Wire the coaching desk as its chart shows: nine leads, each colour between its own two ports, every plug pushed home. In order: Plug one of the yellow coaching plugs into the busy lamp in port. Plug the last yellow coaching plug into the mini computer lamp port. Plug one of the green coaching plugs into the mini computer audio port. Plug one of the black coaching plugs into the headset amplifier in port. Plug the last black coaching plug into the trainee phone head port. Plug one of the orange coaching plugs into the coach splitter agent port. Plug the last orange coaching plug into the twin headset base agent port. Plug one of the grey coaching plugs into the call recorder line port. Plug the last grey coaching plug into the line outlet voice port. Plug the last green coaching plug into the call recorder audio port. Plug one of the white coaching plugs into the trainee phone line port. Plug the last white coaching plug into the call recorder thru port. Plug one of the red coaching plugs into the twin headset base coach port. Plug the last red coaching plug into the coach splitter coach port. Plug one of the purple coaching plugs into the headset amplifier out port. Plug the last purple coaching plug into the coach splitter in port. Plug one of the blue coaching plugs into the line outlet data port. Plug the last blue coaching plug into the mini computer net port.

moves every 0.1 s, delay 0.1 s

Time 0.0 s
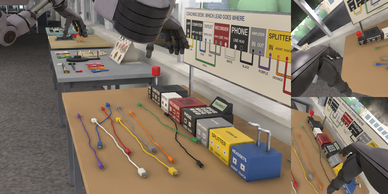C515 R514538528500600500569500573096t515488623i526605624m505606625r484606622l460602603e500506430 L415540688500600500431500427096t515512623i526395624m505394625r484394622l460398603e359530611

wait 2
Lr501511501l500502501
Lr504542494l505524507
Lr505563467l511553495
Lr504552447l512561467
Lr501524456l507540453
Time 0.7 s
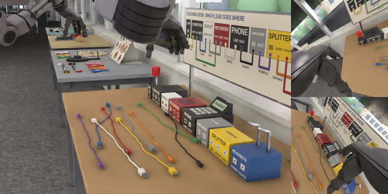C515 R514538528500600500569500573096t515488623i526605624m505606625r484606622l460602603e500506430 L415540688500600500431500427096t515512623i526395624m505394625r488436615l466424610e359530611

Lr500505478l502512465
Lr500501493l499499484
Lr500500495l500499494
hold
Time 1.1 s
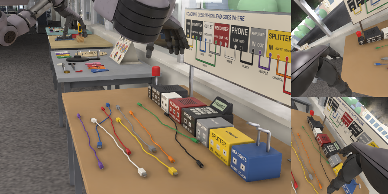C515 R514538528500600500569500573096t515488623i526605624m505606625r484606622l460602603e500506430 L415540688500600500431500427096t515512623i526395624m505394625r489461570l473463563e359530611

Rr501490501l500498501 Ll500500498
Rr504458494l505476507
Rr505437467l511447495
Rr504448447l512439467
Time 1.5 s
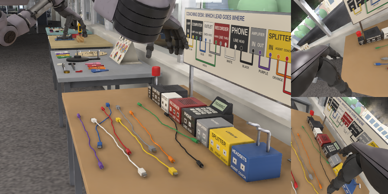C515 R514538528500600500569500573096t515488623i526605624m505606625r485592623l462596606e500506430 L415540688500600500431500427096t515512623i526395624m505394625r489460566l473462560e359530611

Rr501476456l507460453
Rr500495478l502488465
Rr500499493l499501484
Rr500500495l500501494
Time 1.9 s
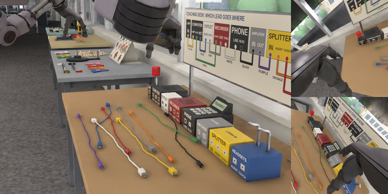C515 R514538528500600500569500573096t515488623i526605624m505606625r489540571l473536566e500506430 L415540688500600500431500427096t515512623i526395624m505394625r489460566l473462560e359530611

hold
R498501502502501503500l500500498
R494501505504503507500
R490501509506505511500
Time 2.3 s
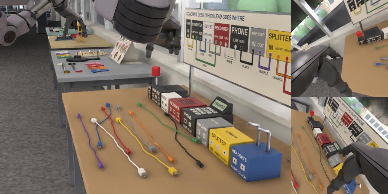C515 R513538528498600501569500572096t515488623i526605624m505606625r489540567l473537560e499506430 L415540688500600500431500427096t515512623i526395624m505394625r489460566l473462560e359530611

R487501513509507515500
R485500516512509519500
R483498519514511524500
R481494522515514530500
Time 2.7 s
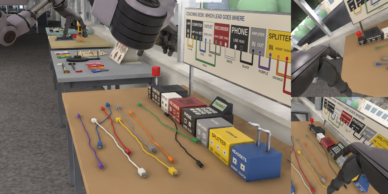C515 R507539534478596515575507566096t515488623i526605624m505606625r489540566l473538560e498510431 L415540688500600500431500427096t515512623i526395624m505394625r489460566l473462560e359530611

R481489525517516535500
R484484526518518538500
R489479527518521544500
R496474527518523550500
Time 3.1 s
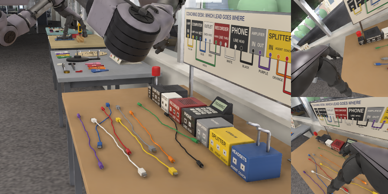C515 R498533545443569545579532552096t515488623i526605624m505606625r489540566l473538560e494517434 L415540688500600500431500427096t515512623i526395624m505394625r489460566l473462560e359530611

R505470525518524554500
R517469521518525559500
R530471517518526565500
R543478511517526569500
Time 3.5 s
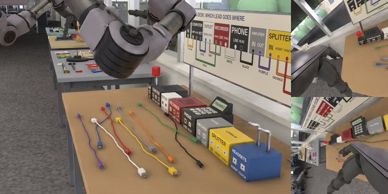C515 R500518557437499578550576542096t515488623i526605624m505606625r489540566l473538560e488526438 L415540688500600500431500427096t515512623i526395624m505394625r489460566l473462560e359530611

R555488503517525573500
R565503496518524579500
R569522489519522581500
R570543482521521584500
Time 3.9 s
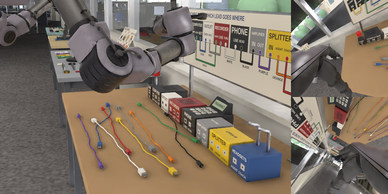C515 R525510559505443582476579557096t515488623i526605624m505606625r489540566l473538560e479536444 L415540688500600500431500427096t515512623i526395624m505394625r489460566l473462560e359530611

R564563477522520585500
R552582474524520585500
R540593477526523582500
R525572492518526558500
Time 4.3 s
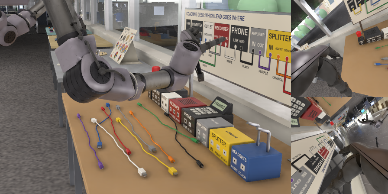C515 R555536549583484554445494583096t515488623i526605624m505606625r489540566l473538560e468544452 L415540688500600500431500427096t515512623i526395624m505394625r489460566l473462560e359530611

R517531508503525528500
R513499515492522509500
R510487514488519504500
R506486511487518505500
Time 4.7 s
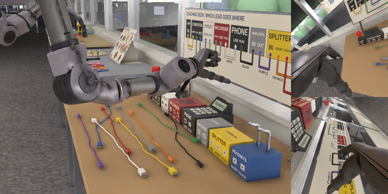C515 R565556549593528522489463592096t515488623i526605624m505606625r489540566l473538560e460550466 L415540688500600500431500427096t515512623i526395624m505394625r489460566l473462560e359530611

R503487508488517507500
R500494507493516512500
R496508509500515520500
R492520515507515528500
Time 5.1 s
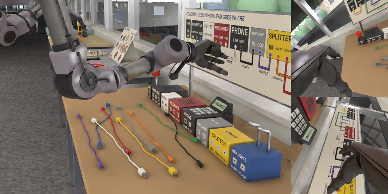C515 R566553551591541494516478596096t515488623i526605624m505606625r489540566l473538560e457550482 L415540688500600500431500427096t515512623i526395624m505394625r489460566l473462560e359530611

R487526521512516532500
R482525523512515531500
R478522523510514529500
R477517523508513526500
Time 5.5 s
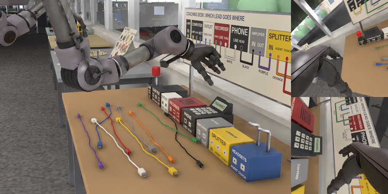C515 R560564559563576485546479586096t515488623i526605624m505606625r489540566l473538560e458548497 L415540688500600500431500427096t515512623i526395624m505394625r489460566l473462560e359530611

R478512521507511523500
R479508519506510520500
R481506516504508517500
R483503514503506514500
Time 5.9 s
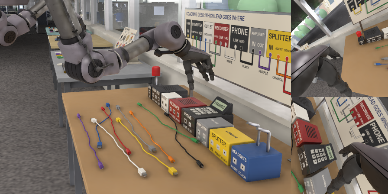C515 R549571568530594486565490575096t515488623i526605624m505606625r489540566l473538560e458544507 L415540688500600500431500427096t515512623i526395624m505394625r489460566l473462560e359530611

R488502510501504510500
R491501507501503507500
R495500504
R498500501500501501500
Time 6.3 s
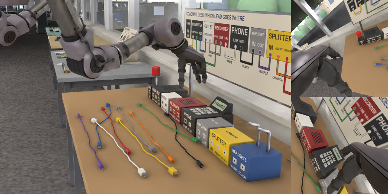C515 R542572572513598487572499570096t515488623i526605624m505606625r489540566l473538560e458542512 L415540688500600500431500427096t515512623i526395624m505394625r489460566l473462560e359530611

R500500500
hold
hold
L503502498t500498501i500502501m500502500
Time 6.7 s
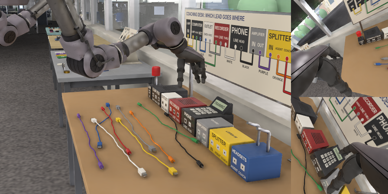C515 R542572573512598487572500569096t515488623i526605624m505606625r489540566l473538560e458542513 L415540688500600500431500427096t515512623i526395624m505394625r489460566l473462560e359530611

L507506495t500495501i499505501m500506500
L513512491501499501500t500492501i499508501m500509500
L519516488502498501500t500490501i499510500m500510500
L526522483502498502500t500489500i499510500m500511500
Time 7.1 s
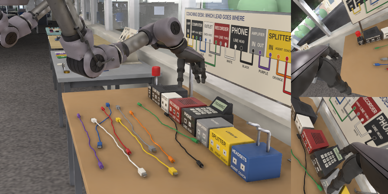C515 R542572573512598487572500569096t515488623i526605624m505606625r489540566l473538560e458542513 L418543686499600500432500427093t515507624i525400626m505399625r489460566l473462560e362532608

L531526480502497502500t500489500i499510500m500511500
L534529478503498502500t500489500i499510500m500511500
L534529477503499503500t500489500i499511500m500511500
L534529477503499504500t500489500i499511500m500511500
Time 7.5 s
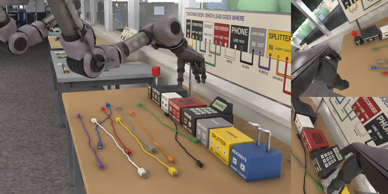C515 R542572573512598487572500569096t515488623i526605624m505606625r489540566l473538560e458542513 L431553678497600504434501425066t515494624i524413626m505413625r489460566l473462560e376538597

L535528478504500504500t500489500i499511500m500511500
L532527479504502504500t500490500i499511500m500511500
L527523482503503504500t500491500i500505500m500505500
L520518486502502503500t500497500i500504500m500505500
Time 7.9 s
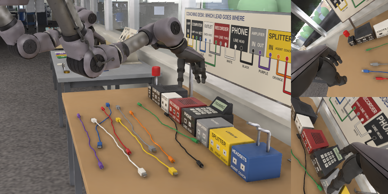C515 R542572573512598487572500569096t515488623i526605624m505606625r489540566l473538560e458542513 L445566669491599509434501425039t515481624i523427626m505426625r489460566l473462560e390540583

L515512490502502502500t500497500
L509508494t500497499i500504499m500503499r500500499
L505505497501501501500t500499500i500501500m500501500
L502502499t500499500
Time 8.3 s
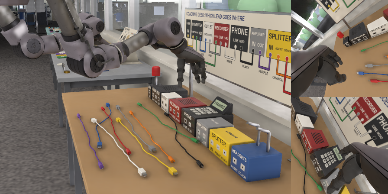C515 R542572573512598487572500569096t515488623i526605624m505606625r489540566l473538560e458542513 L452571664488599511432500427030t515476624i522431625m505431625r489460566l473462560e395540578

hold
Lr500500501
hold
B499500499
B494501491
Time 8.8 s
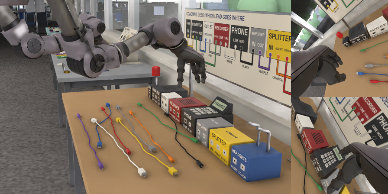C515 R542572573512598487572500569096t515488623i526605624m505606625r489540566l473538560e458542513 L452572664487598512432500427029t515475624i522431626m505431625r489460566l473462560e395540577

B483502476
B471504459
B461505446
B453507436
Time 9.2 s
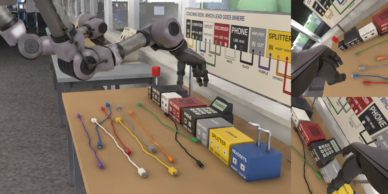C515 R540572549511598486579500561096t515488623i526605624m505606625r489540566l473538560e450542498 L461572649489598513424500435029t515475624i522431626m505431625r489460566l473462560e394540570

B451508433
B452508433
B456507438
B463506448
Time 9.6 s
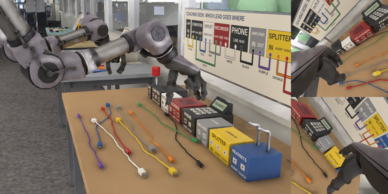C515 R530572512508598485589500546096t515488623i526605624m505606625r489540566l473538560e435542480 L469572624491598515414500449029t515475624i522431626m505431625r489460566l473462560e391540559

B474504463
B486502480
hold
hold
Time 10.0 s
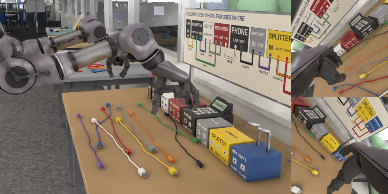C515 R521572492507598484593500537096t515488623i526605624m505606625r489540566l473538560e422542468 L472572610492598516409500458029t515475624i522431626m505431625r489460566l473462560e387540551

hold
hold
hold
hold
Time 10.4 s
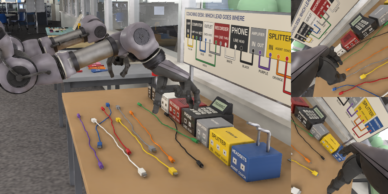C515 R522572493507598484593500538096t515488623i526605624m505606625r489540566l473538560e422542468 L472572611493598516410500457029t515475624i522431626m505431625r489460566l473462560e387540551

hold
R500504500t500503501i500497501m500496500 L500504500
R500510500t500507501i499493501m500493500 L500510500
R500519500t500510501i499490501m500490500 L500519500
R500528501t500511501i499490500m500490500 L500528501
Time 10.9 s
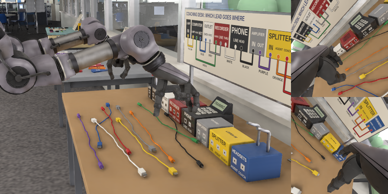C515 R522576493507598484593500538089t515494624i525598626m505600625r489540566l473538560e421542467 L472576611493598516409500457029t515475624i522431626m505431625r489460566l473462560e387540551

R501538501t500510500i499491500m500489500 L501538501
R501543501t500510500i499490500m500489500 L501543501501500500500
R501542500t500511500i499489500m500489500 L501542501
R501539500t500511500i499490500m500489500 L500538501
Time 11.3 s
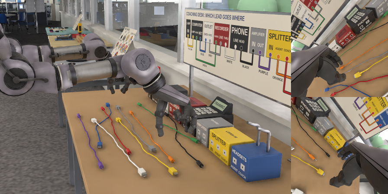C515 R522591493506598483593501538067t515505624i524587626m505588625r489540566l473538560e421543466 L473591611492598516410500457029t515475624i522431626m505431625r489460566l473462560e386541552

R501530501t500511500i499490500m500489500 L500529501500500499500
R500521501t500510500i499490500m500489500 L500521500
R500513500t500509500i499489500m500490500 L501514500
R500508500t500508500i499494500m500495500 L501508500
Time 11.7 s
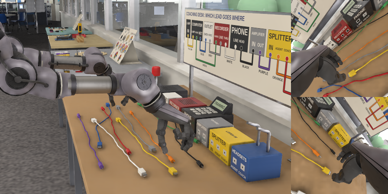C515 R522603494506598483593500537041t515518625i523575626m505574625r489540566l473538560e422543466 L473603611492598516410500457029t515475624i522431626m505431625r489460566l473462560e386540553

Rt500503500i500496500m500496500 L500503500
Rm500499500
Rt500503499i500497499m500497499r500500499l500500499 L500500500
Rt500502500i500500499m500499500l500500499
Rl500499500
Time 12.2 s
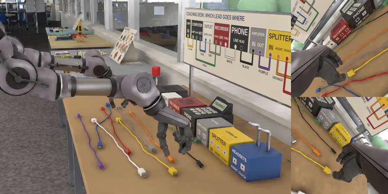C515 R523604494507598484593500538029t515524624i522568625m505569625r489540566l473538559e423542465 L473604611493598516409500457029t515475624i522431626m505431625r489460566l473462560e386540554

Ri500501500l500500501
R500501500t500501500m500499500r500500501 L500501500t500498500i500502500m500502500
R499504501t500502500i500501501 L500504500499501500500t500497499i500503499r500500499
R498509501t500508498i500498500m500496499r500500499l500500499 L500509499500502500500t500492499i500505499m500504499r500500498l500500498
R497516502501499500500t500502500i500498500m500499500r500501500l500500499 L500516498500503500500t500499500i500501500m500501500r500500499l500500499
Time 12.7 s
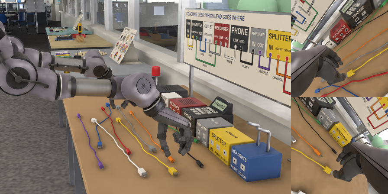C515 R522605494507598484593500538028t515526625i522569625m505568625r489540566l473538560e423542466 L473606611493599516409500458025t515473624i522433625m505433625r489460566l473462560e387540554

R496521503t500504499m500498499r500500499 L500521497500503500500r500500501l500500501
R497521502t500497501i500499500m500501501r500500501 L500520499500502500500r500500501l500500501
R498517502l500500501 L500517499500502500500i500499500m500499500
R499514501 L501515499t500501500
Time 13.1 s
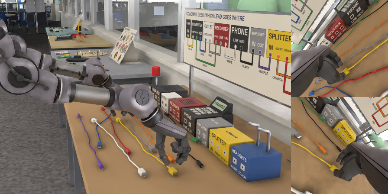C515 R521614495507599484592500538023t515529624i522567625m505566625r489540566l473538559e424542466 L473614610493598516408500462023t515472624i522434625m505434625r489460566l473462560e388539555

R499514500 L501514499
R500511501 L500511500
R501507501 L500507500500499500500
R500504500
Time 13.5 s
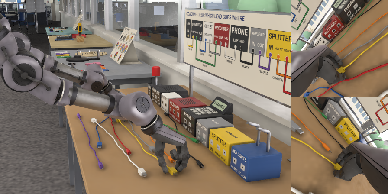C515 R521619495507599484592500538024t515527625i522566625m505567626r489540566l473538560e426541467 L473619610493598516407500462024t515473624i522434625m505433625r489460566l473462560e391536557

hold
R498503499 L498502499500500500500i500497501
Ri500503501
Rt500501500 Li500496501
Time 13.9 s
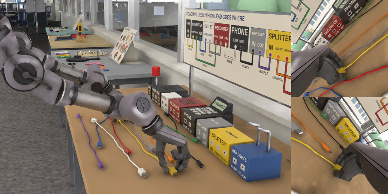C515 R521619496507599485592499538024t515526625i522565625m505567626r489540566l473538560e426540467 L474619610494598516408500462024t515473624i522435625m505433625r489460566l473462560e392536557

R498502499
R498501499t500503500i500501501m500497500 L498501500t500499500i500499501m500501500
Rt500506500i500497501m500494500 Lt500496500i500503500m500505500
hold
R499501499t500505500i499494500m500494500 Lt500496500i500505500m500505500
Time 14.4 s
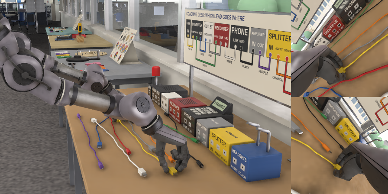C515 R521619496507599485592499538020t515529625i522565625m505564626r489540566l473538560e426540467 L473619610494599516408501462022t515472624i522435625m505435625r489460566l473462560e391536557

Rt500505500i499493500m500494500 L498501499t500496500m500505500
Rt500500499i499493499m500499499 Lt500496500i500504500m500505500
Rt500507498i500496498m500496498l500500499 Lt500501500i500505500m500503500
Rt502520493i499491496m500491495r500500497l500500498 Lt500499500i500501500m500501500
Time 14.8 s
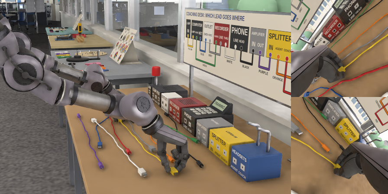C515 R522618496507599485592499538013t515532625i522560626m505560626r489540566l473538560e426540467 L473619610494598516408500462014t515468625i522439626m505440626r489460566l473462560e391536557

Rt504532486i499486494m500485493l500500497 Lt501486496i500506498m500506497r500500499l500500499
Rt504535484i499483493m500484492r500500497 Lt503473490i499511495m500511494r500500497l500500497
Rt504533485r500500497l500500498 Lt504466484i499516493m500516491
Rm500483492r500500497l500500498 Lt504468485r500500497
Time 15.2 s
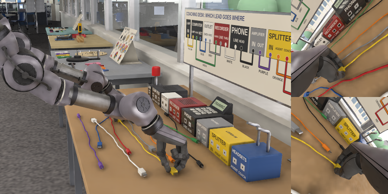C515 R521619495507599485592499538010t515534624i522560625m505559625r489540563l473538557e426540467 L473619610494598516408500462011t515467624i522440625m505441625r489460565l473462558e391536557

Rr500500497l500500498 Li499517494m500516492r500500497l500500498
Rr500500497l500500498 Li499517493l500500498
Lr500500497l500500498
R499500500r500501497l500501498 L499500500t503469486r500499497l500500498
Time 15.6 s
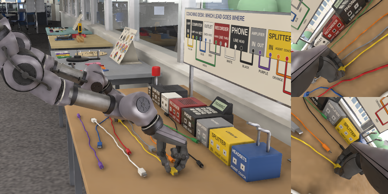C515 R521619495507599485592500538010t515534624i522559625m505559626r489540560l473538555e426540467 L473619610494598516408500462010t516466624i522440625m505441625r489460561l473462555e391536557

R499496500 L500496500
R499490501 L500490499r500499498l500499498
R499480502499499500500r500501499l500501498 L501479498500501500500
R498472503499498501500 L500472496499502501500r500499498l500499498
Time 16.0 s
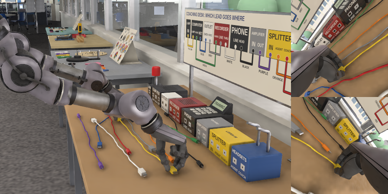C515 R521617495507599484592500538010t515534624i522559625m505559626r488541557l473538553e425541466 L473617610493598516408500462010t515466624i522440625m505441625r488459558l473462553e390537556

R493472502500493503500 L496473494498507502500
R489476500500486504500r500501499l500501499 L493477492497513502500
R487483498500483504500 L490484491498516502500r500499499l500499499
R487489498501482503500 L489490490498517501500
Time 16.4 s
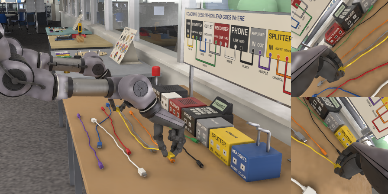C515 R518606496505599485588503548010t515534624i522559625m505559626r488542556l472539551e420544465 L472606607493599515404498472010t514466624i522441625m505441625r488458556l473461551e384541553

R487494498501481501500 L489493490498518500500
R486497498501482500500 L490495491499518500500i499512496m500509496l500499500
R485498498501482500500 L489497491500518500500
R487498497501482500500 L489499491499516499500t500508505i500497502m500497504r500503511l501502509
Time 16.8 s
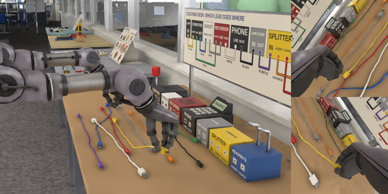C515 R512602496508599487571504570010t515534624i522559625m505559626r488543556l472540551e416546460 L467602603496599515400497498000t515453620i521446623m505450622r488457556l472460551e378544554

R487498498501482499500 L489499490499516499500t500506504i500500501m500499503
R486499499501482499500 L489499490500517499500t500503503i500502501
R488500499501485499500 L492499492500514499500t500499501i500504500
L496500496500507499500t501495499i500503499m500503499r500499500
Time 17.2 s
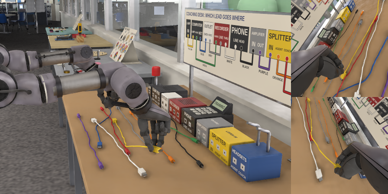C515 R506601495512599491550502586010t515534624i522559625m505559626r488543556l472540551e413548455 L463602599502599515403498522000t515459624i521446625m505449625r489460566l473462559e373546554

Lt502484494i499508497m500509496r500500497l500500497
Lt501492497i500504498m500504498
R500500500 L500500500500500500500t500497499i500502499m500501499r500500497
L500500500500499500500t500501500i500499500m500498500r500500499
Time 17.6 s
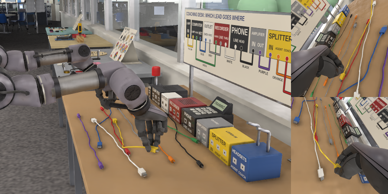C515 R505601495513599492545501589010t515534624i522559625m505559626r488543556l472540551e413549454 L462602598503599515404499528000t515456624i521447625m505451624r489460564l473462557e372547555

L501500501500497501500t500509501i501492501m500490501r500500501l500500501
Rt506532484 L503501504500494501500t500516500i501491499m500484501r500500503l500500503
L505501506500491502500t500517501i501486500m500483501
L506501508500488502500t500511500m500489500
